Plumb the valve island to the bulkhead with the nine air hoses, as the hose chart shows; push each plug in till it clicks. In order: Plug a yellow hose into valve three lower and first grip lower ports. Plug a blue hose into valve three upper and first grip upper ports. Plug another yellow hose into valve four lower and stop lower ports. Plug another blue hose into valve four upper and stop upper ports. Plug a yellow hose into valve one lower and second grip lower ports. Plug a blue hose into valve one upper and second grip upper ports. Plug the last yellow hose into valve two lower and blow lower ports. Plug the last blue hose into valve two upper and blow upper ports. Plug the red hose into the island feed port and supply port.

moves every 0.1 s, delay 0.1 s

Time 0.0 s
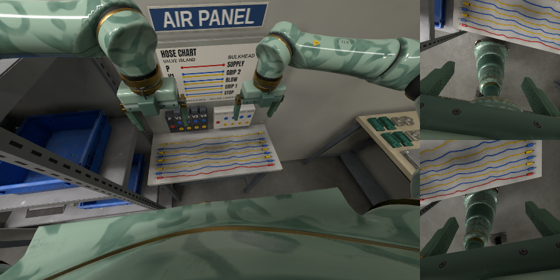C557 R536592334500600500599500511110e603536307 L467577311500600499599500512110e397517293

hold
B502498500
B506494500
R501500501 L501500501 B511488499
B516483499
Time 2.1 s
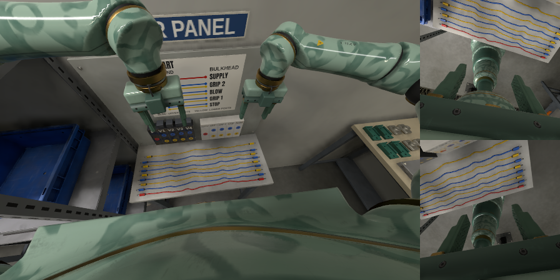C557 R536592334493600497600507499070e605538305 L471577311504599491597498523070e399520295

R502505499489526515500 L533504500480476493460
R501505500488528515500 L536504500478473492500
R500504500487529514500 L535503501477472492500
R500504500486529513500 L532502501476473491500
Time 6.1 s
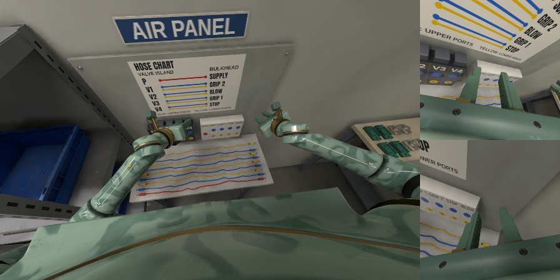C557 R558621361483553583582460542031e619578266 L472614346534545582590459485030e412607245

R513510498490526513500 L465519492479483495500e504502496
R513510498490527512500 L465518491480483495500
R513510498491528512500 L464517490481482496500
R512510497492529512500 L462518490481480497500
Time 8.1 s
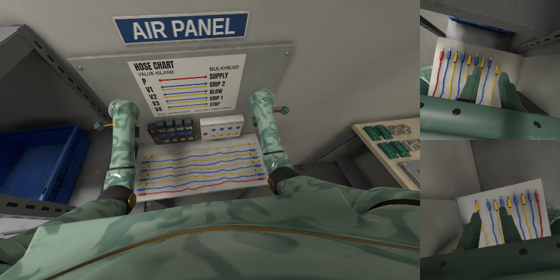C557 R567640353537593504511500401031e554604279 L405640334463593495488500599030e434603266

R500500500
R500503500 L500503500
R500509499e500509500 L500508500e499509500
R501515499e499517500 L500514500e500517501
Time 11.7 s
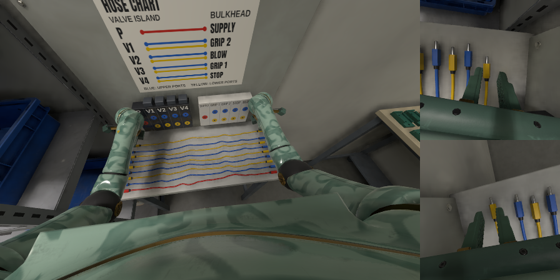C557 R569647366536592519512515402021e562601284 L405648342462592513505488599025e425604263

R499508500e505499501 L500508500
R499516501 L500516501500501499500
R500517501 L500517501
R500514500 L500515500
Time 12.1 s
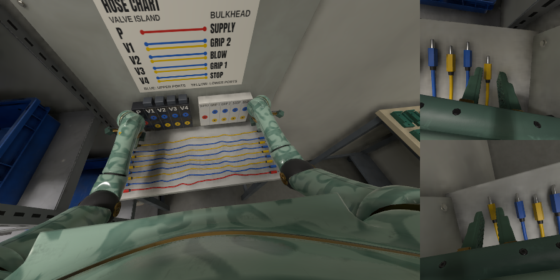C557 R569652366536592519511515402021e564600284 L405653342463592513506488599025e424604263

R499512499 L500512500501500500500
R499509499 L500509500e495499500
R500505500 L500505499
L500503499
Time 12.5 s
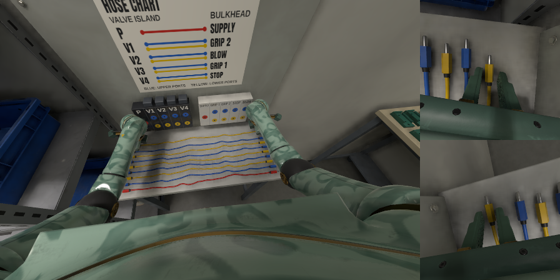C557 R568656366536591519512516402020e564600285 L405657343463592514506487599025e423603263

hold
R500502500500499500480 L500503499499500500475
hold
hold
hold
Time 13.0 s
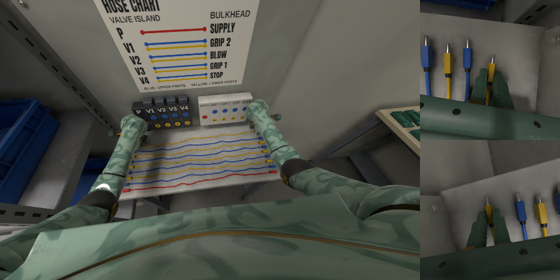C557 R568656366536592519512515402011e564600285 L405657342463592513506488599011e423603263

hold
hold
R499490500 L500491501501501500500
R498477498502498500500 L502480499502502500500
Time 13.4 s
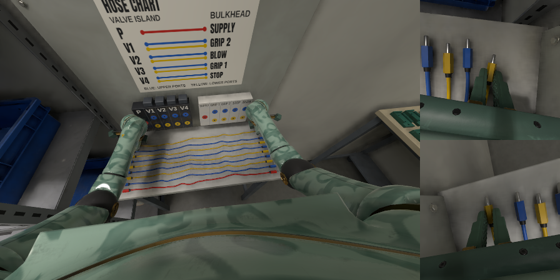C557 R568656366536592519512515402011e564600285 L405657342463592513506488599011e423603263

R497467489506492500500 L506469493505507501500
R495462479510485500500e518518462 L510461486508513502500e494511471
R491459474513481499500e526517457 L513457482510517504500e488510465
R485458473515478497500e527512458 L516457482511519505500e485508464
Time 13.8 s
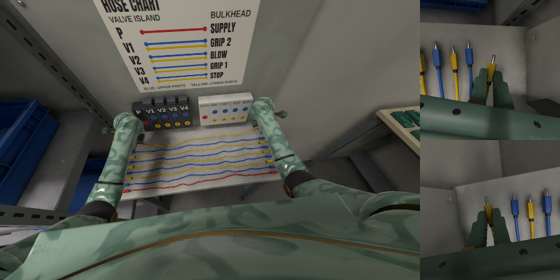C557 R567643361532589532525524406011e567605274 L408645339464590525518481597011e422607255

R478457473514477495500e525507463 L519456483511520507500e485504468
R473456473513478493500e521502473 L523455485510521508500e487501476
R465460477509477491500e511500486 L531459489506522509500e493500489
R457466482505476489500e499500500 L540466495502522509500e501500502
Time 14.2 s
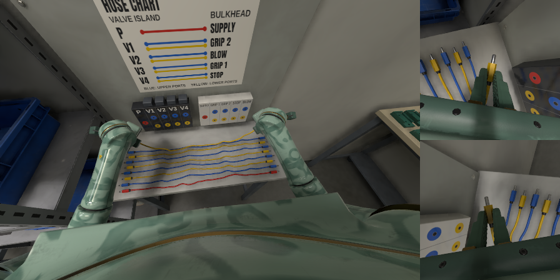C557 R557624349523577559556540427011e578609258 L416625332467580550548469582011e416609241

R452477489500476488500e488500512 L545478503498522509500
R450487496496476488500e480500520 L548488508495523509500
R450494501492476489500e475498524 L547494511492523507500
R453498502490476490500e471496525 L545498511490522506500
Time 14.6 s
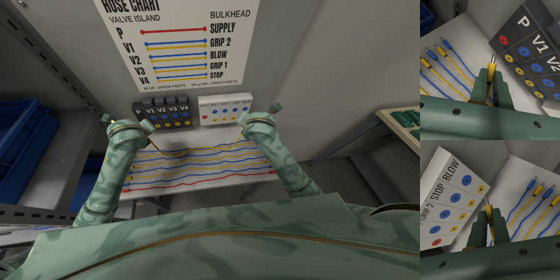C557 R537613344512573567584528454011e574609262 L436614332475577559577479560011e419609246

R455500503488476491500e468495525 L544500511488521505500
R457502503487477491500e466493525 L541503512487521504500
R461510506486478493500e473490524 L533513514487521503500
R468521509486479494500e485488524 L524525515487519502500
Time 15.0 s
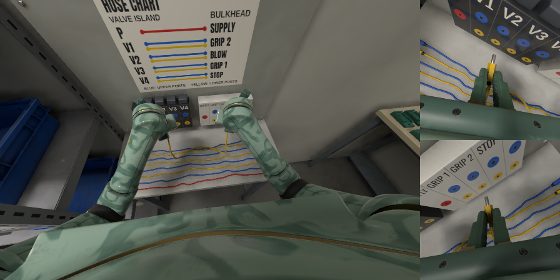C557 R517613346502583555598508484011e560606274 L455614337487585550594494534011e429606259

R480533511488483496500e501488521 L512534515489515500500
R493540513491488498500 L503538513493510499500
R500535512495493500500 L499533510497505499500
R501527509 L498525508
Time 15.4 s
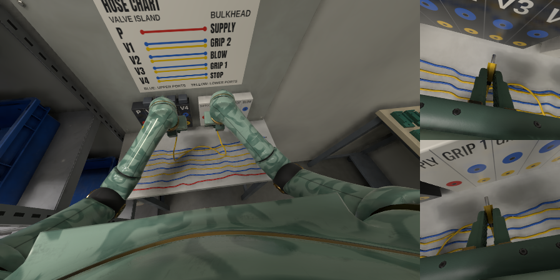C557 R507627351497592538600500509011e558602283 L462629343495592538599500512011e427602266

R500515505 L497514504
R501505501
hold
hold
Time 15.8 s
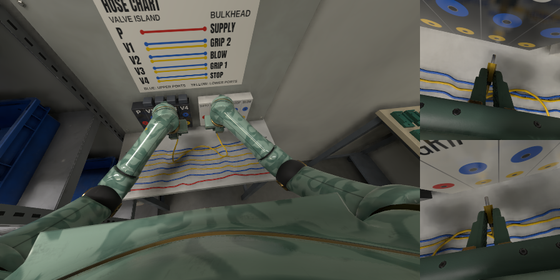C557 R507634354495593537599500512011e560601284 L461636346496593537599500511011e425602266

hold
L500500500
hold
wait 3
R498499508 L498499508
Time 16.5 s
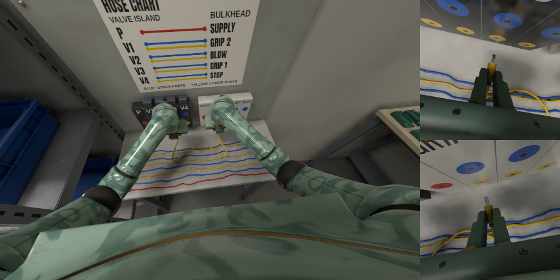C557 R507634354495593537599500511011e560601284 L461636346496593537599500511011e425602266

R497499516 L497499516
R497500517 L497499517
R498500512501500500500 L499499513
R499498505 L500499506
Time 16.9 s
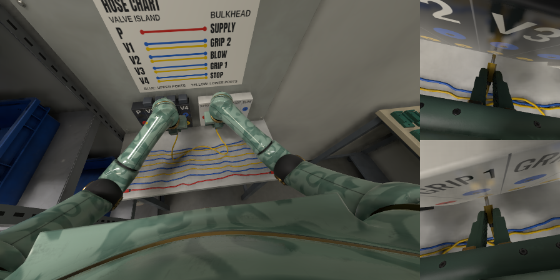C557 R506634359496593537599500511011e558598287 L460636352496593537599500511011e426600270

R500500502
L500500501500500500500
R500499501500500500500
L500500500
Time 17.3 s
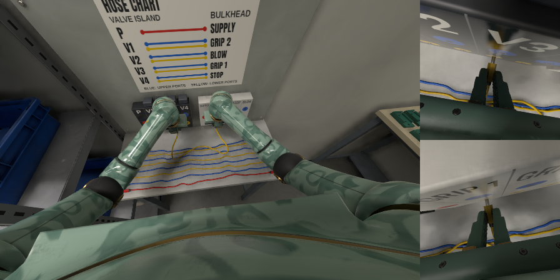C557 R506634360496593538599500511011e558598288 L460635353496593537599500511011e427599272

hold
R500500501 L500500501
R499500505 L500500505
R499500510 L499500510
R498500512 L499500512
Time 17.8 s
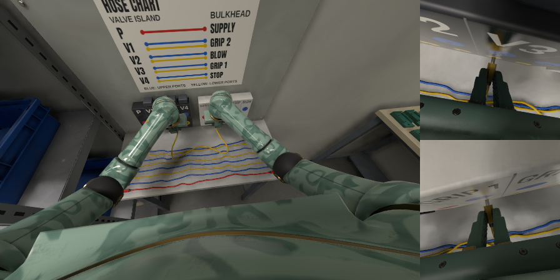C557 R506634361496593537599500511011e557597289 L460635354496593537599500511011e427599273

R498500513 L499500512
L499500511
hold
hold
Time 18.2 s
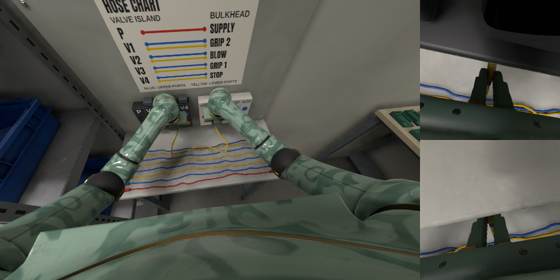C556 R506634364496593536599500511011e555596292 L459635357496593536599500511011e427597276

R500500503 L500500502
R500500498 L501500498
R500500497 L501500497
hold
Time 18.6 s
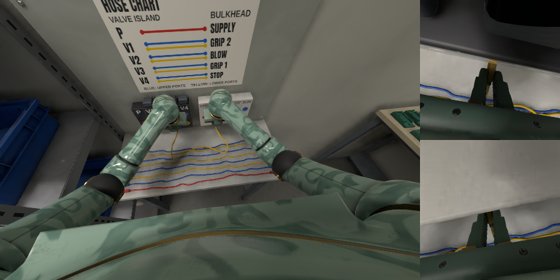C557 R506634362496593537599500511011e557597289 L460635355496593537599500511011e427598273

R500499498
hold
R500499498500500500514 L501500498499500500514
R500499499500500500507 L501500499499500500507
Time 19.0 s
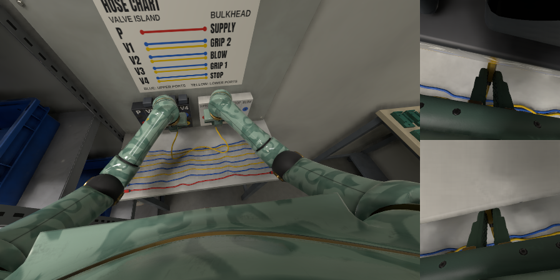C557 R506634362496593538599500511012e557597289 L460635355496593538599500511013e427598273

R500500500 L500499501500500500500
R500500501
R500499499 L500499499
R501493489501500500500 L501493489501500500500
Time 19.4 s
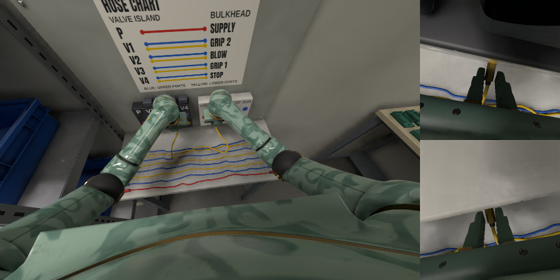C557 R506634363496593538599500511018e557597289 L460635355496593537599500511018e427598273

R504487478503501500500 L502487478503498500500
R509483473506508501500e511515479 L498483471507492501500
R515483473510516502500 L491483470510485501500
R525489480511521503500 L480489477511479499500e493514470
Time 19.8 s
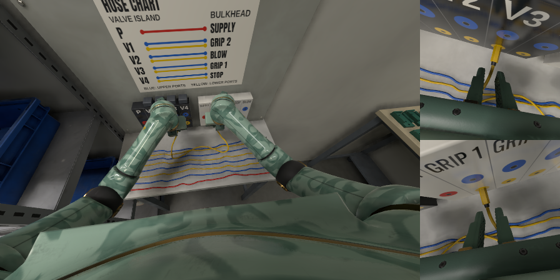C557 R509628354498590544600501503018e559601284 L459629346492590544598499519018e426602266

R533496489510524505500 L470496483512475498500e491510472
R537500494509526506500 L465500487510474497500e493509474
R539501495507526506500 L464501488509474496500e497507477
R539501495505526506500 L462501488506473495500e501506480
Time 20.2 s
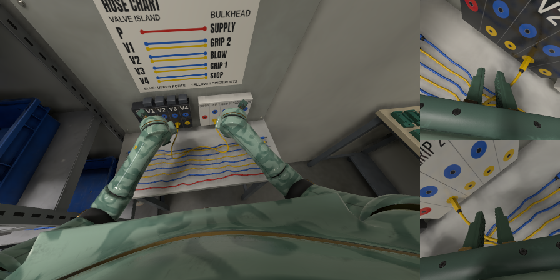C557 R523627348510582556594511468018e565607271 L446628339478582552584489553018e423607254

R540502496502527506500 L461502488503473494500e506505485
R541505498498527506500 L461505490500473493500e511504492
R541509500494527505500 L461509492497473493500e514503500
R539514503491526504500 L463514494493474494500e517501509
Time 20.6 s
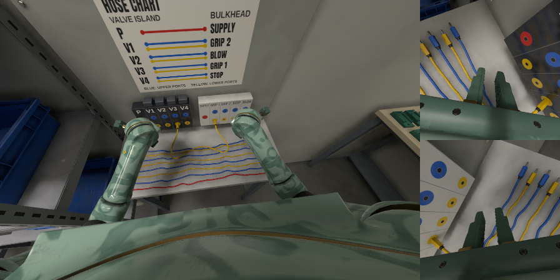C557 R541628347523584550572519433018e566610264 L429630334466584543554480582018e425610247

R535518505489525503500 L465518496490475494500e518497517
R531521508488525502500 L468520498489475495500e516494524
R528522509488525501500 L471521500489475496500e512491529
R525521509490523500500 L474521500490477497500e506489528
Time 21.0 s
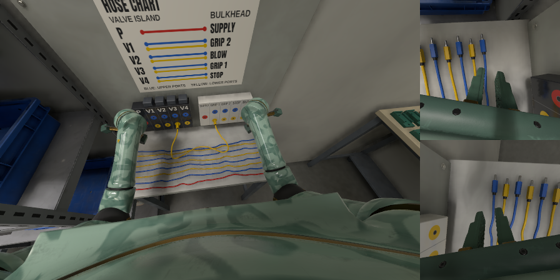C557 R556637350534591523540509409018e557608268 L413638333462591515517490598018e432609253

R523519508492520500500 L476519500492479498500e500489524
R521517507496515500500 L478517500496484500500
R518515507499510500500 L481514500499490500500
R511508504500505500500 L488508500500495500500
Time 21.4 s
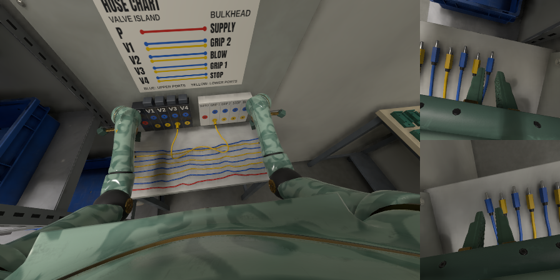C557 R567645353537593505513500401018e555604278 L403647332463593495488500599018e432604263

hold
hold
hold
R499510500501496500500 L501509500500501500500
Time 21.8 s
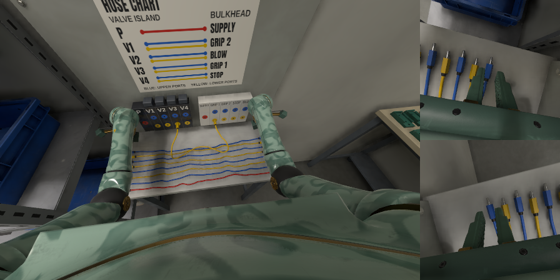C557 R568647354537593503510500401018e556603280 L401648333463593495486500599018e431604265

R498519500501494500500 L501518500
R499519500500496500500 L500519499
R499516500 L500516499
R500512500 L501512500
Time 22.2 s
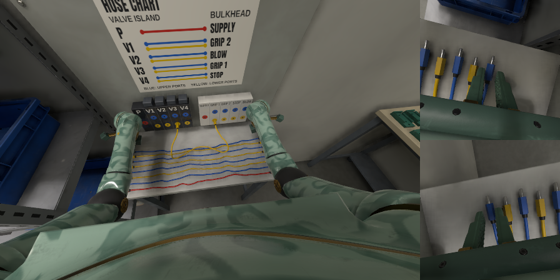C557 R568654354537593506516500401018e559604279 L401655333463593494486500599018e429604264

R500508499 L500508500
R500504499 L500504500
L500502499
hold
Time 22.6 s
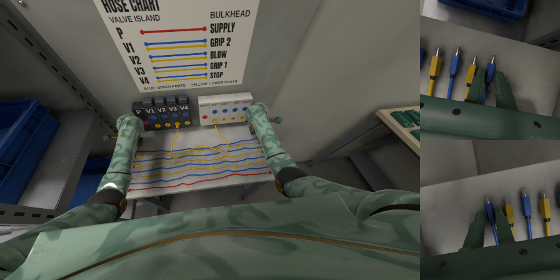C557 R568656355537593506516500401018e560604279 L401658333463593495486500599017e428604264

hold
hold
R500502499500500500482 L500502499500500500482
hold
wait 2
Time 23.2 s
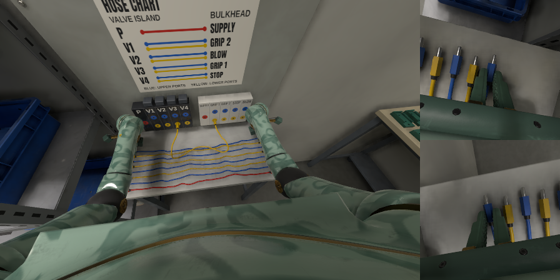C557 R568656354537593507516501401011e560604279 L401658333463593495486500599011e428604264

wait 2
R499491499 L501490500500501500500
R498478498500498500500e499502497 L502478499500503500500e503502496
R495466495501491500500 L506466497501509500500e504505491
R492460490502484500500 L510459494502517500500e506507485
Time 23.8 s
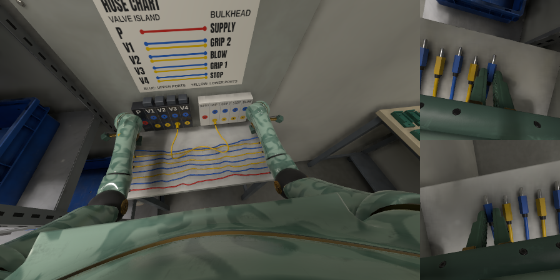C557 R567652354537593507518501402011e560604278 L401653332463593496489500599011e429604262

R488457487502479500500 L515457493503522501500e507508483
R484456486503476499500 L520457494502525502500e507507485
R480457487502475499500 L523459495501526502500e508505489
R476459488502474499500 L526460496501527501500e511503493
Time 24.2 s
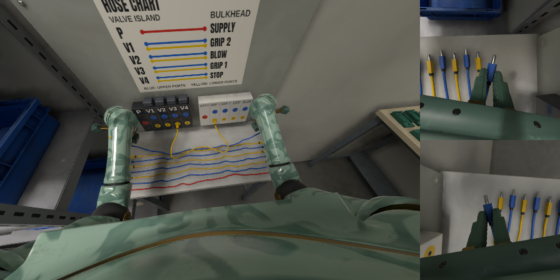C557 R562633349533592522547505412011e559608270 L408634330463592512521495598011e432608256

R471463489501474498500 L531463498501527501500e514501498
R465468491500475498500 L536468501500526502500e516499503
R458476496500475498500 L541477506499526502500e515498506
R454484499499474499500 L545485510498527502500e513497508
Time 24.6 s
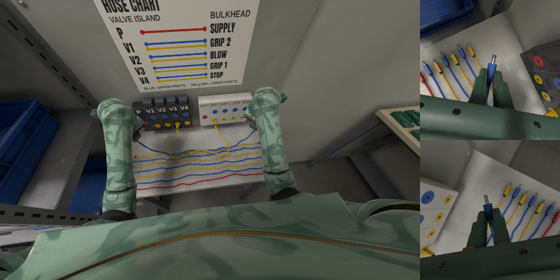C557 R549617344523591536577505437011e553609267 L422618329469591528558495581011e437609254

R452492502498474499500 L547492513498527501500e508496510
R451497504497475499500 L547496515497527500500e504495512
R450499504497475499500 L547499515497527500500e502494514
R450500505497475500500 L546501516497526500500e500493516
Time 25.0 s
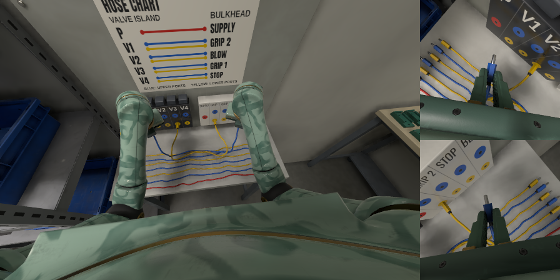C557 R528613345511591540596501471011e547607271 L442614335480591536586499551011e441607259

R457505510498476501500 L539505519498524499500
R466511515498479501500 L530510522498521499500
R479515517499487501500 L517515522499514499500
R491515517500494501500 L505516519500507499500
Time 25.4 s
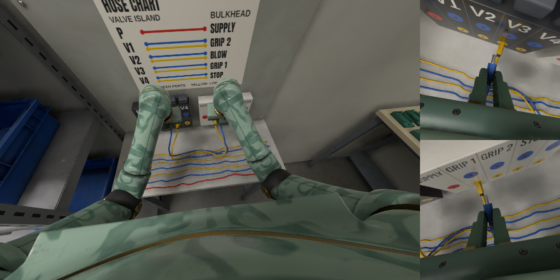C557 R509615349498593538600499506011e548602280 L459616343493593537598501517011e438603267

R498509510 L500509511
R500502503
R501500500
hold
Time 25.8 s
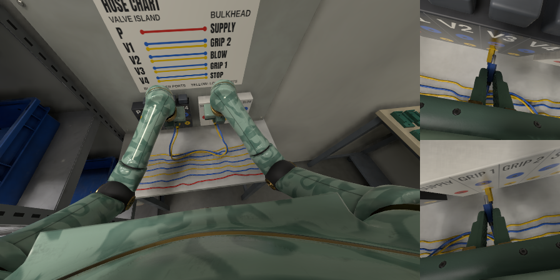C557 R507619354496593537599500512011e552600284 L461621348496593537599500511011e434601270

hold
hold
hold
L500500499
R500500501 L500500500
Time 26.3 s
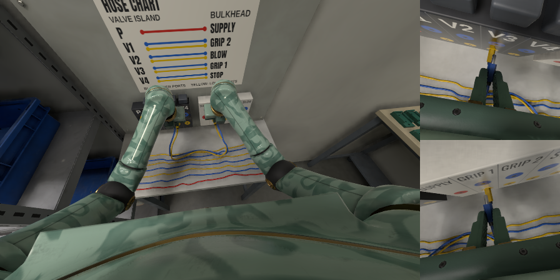C557 R507620354496593537599500511011e552601284 L460621348496593537599500511011e434601270

R499500506 L499500505
R498499511 L499499510
R498499513 L498499512
R499499511 L499499511
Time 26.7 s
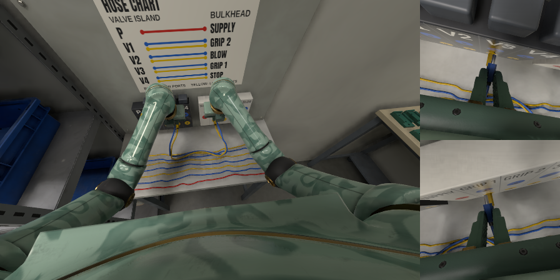C557 R506620358496593537599500511011e551599286 L460621351496593537599500511011e434600271

R499499506 L499499506
R500499502 L500500501
hold
hold
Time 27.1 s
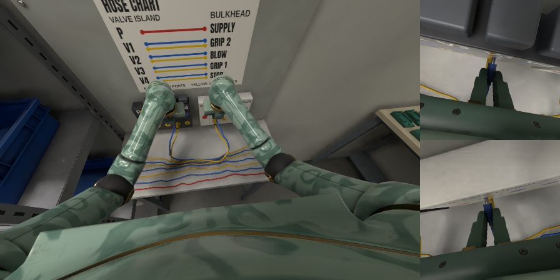C557 R506620360496593537599500511011e551598288 L460621353496593537599500511011e434598274

R499499506 L499500505
R498500511 L499500510
R498500512 L498500513
R498500513 L499500513
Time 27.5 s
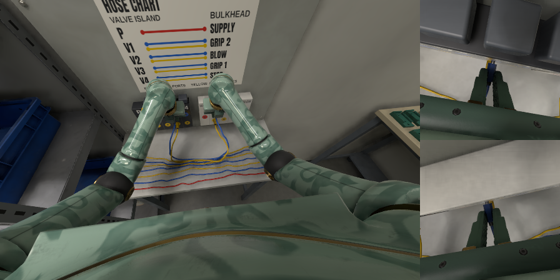C557 R506620363496593537599500511011e550596291 L459621356496593537599500511011e433597276

L499500511
R499500510
hold
hold
R499500503 L500500503
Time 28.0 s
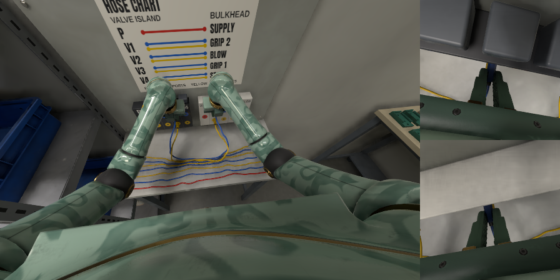C556 R506620364496593536599500512011e550595293 L459621358496593536599500511011e434596278

R500500498 L500500498
R500500497 L500500497
hold
hold
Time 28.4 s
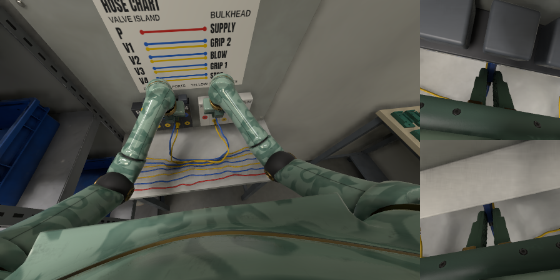C557 R506620362496593537599500511011e551597289 L459621355496593538599500511011e434598274

R500500499500500500515 L500500499500500500515
R500500500500500500507 L500500500500500500507
hold
R500498499 L500498499
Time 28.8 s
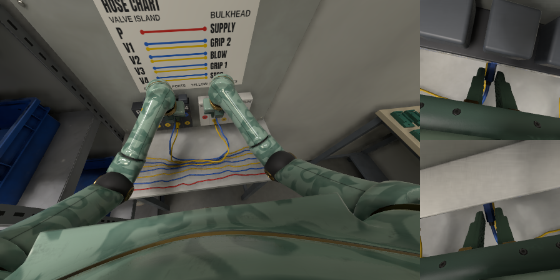C557 R506620362496593538599500511018e551597289 L460621356496592538599500511018e433598275

R501493490501500500500 L501493489e500504495
R503486479502502500500e501510487 L502487478502499500500
R509481472506508501500 L497483471506492500500
R517481471509515502500 L490482469510484500500
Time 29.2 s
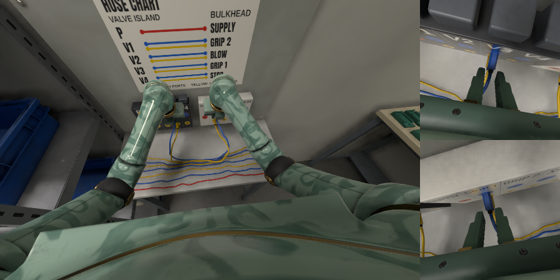C557 R507616356496591540600500509018e551599286 L460617349495591540599499513018e434600272

R529488479510521503500 L478488474511479500500
R538496489511524504500 L466496482511475499500
R542500495510526505500 L460500486510474497500e485509475
R544501497507527506500 L459501487509474496500e487507478
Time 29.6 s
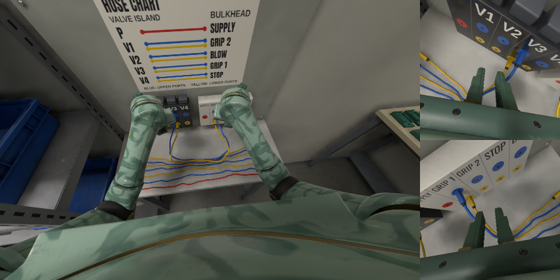C557 R520611348506584554597507477018e554606274 L448613339481584551589493545018e434607259

R545502496505527506500 L458503487507473495500e495506481
R546506496502527506500 L458507486504473494500e501506484
R544514497498527506500 L460515487500473493500e506504489
R541522498495527506500 L462523489496473493500e509502496
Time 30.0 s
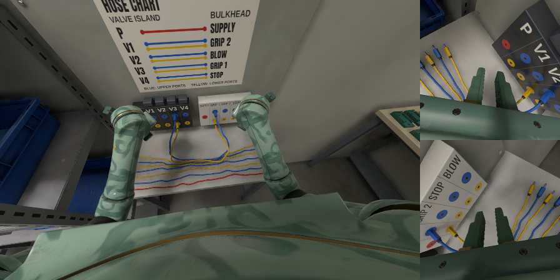C557 R540614347520582553579519441018e559609266 L430615334468582548563481575018e430609251

R535530500491526504500 L467529490492474493500e512500503
R529535501489525503500 L473534492490475494500
R525536501488525502500e487495512 L477536493489475495500
R523536501488525501500e489494516 L478535493488475496500
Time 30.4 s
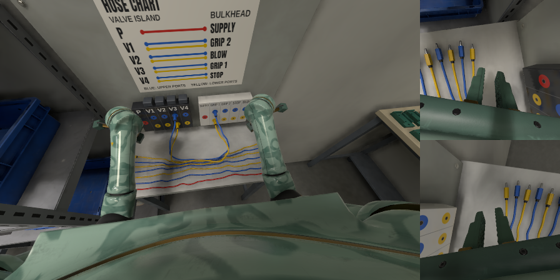C557 R555627347531590531549513414018e555610265 L415629330463590523526487596018e435610251

R521533501490523500500e492493517 L480532494490477498500
R519530500492520500500e497494515 L483530495493480499500
R517526500496515500500 L484526495496485499500
R514522500499510500500 L486521496499490500500
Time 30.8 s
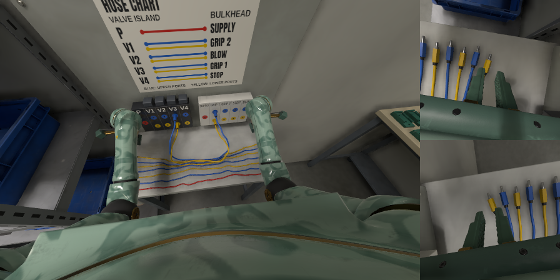C557 R564642347537593506517500401018e552607272 L407643327462593497493500600018e437607258

R508512500501505500500 L493512497500495500500
R503503500 L498504498
hold
hold
